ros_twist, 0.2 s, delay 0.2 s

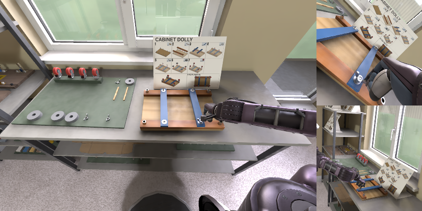R 398 -319 73, 0 0 -100, 97 -26 0, 0, tips 18 37 68, 14 40 104, 5 37 63, -9 34 56, -19 33 50. Base. Head -15 49. Camera 126 -23 555, 63 -17 -75, -26 -97 0

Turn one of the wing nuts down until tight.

twist: {linear: {x: -0.016, y: 0.046, z: 0.001}, angular: {x: 0.00, y: 0.00, z: 0.00}}
gripper: {position: 0.000}
thumb: {thumb_x: 0.000, thumb_y: 0.000, thumb_z: 0.000}
index: {index_x: 0.002, index_y: -0.006, index_z: 0.000}
middle: {middle_x: 0.000, middle_y: 0.000, middle_z: 0.000}
ring: {ring_x: 0.000, ring_y: 0.000, ring_z: 0.000}
little: {little_x: 0.000, little_y: 0.000, little_z: 0.000}
cmd_vel: {linear: {x: 0.000, y: 0.000}, angular: {z: 0.00}}
head: {pan: 0.00, tilt: 0.00}
